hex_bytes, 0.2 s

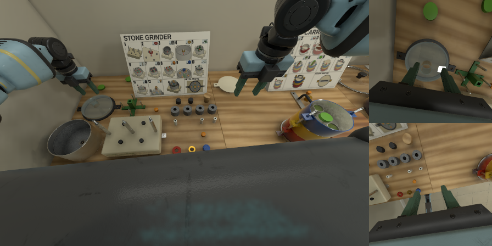R 202 296 289, 0 100 1, 100 0 6, 52. L -467 448 436, 0 100 1, 100 0 10, 54. Base. Head -6 60. Camera 552, 0 87 50, 100 0 0

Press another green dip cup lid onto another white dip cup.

800800800800800800863800800800800800800821A8185D7FD800800
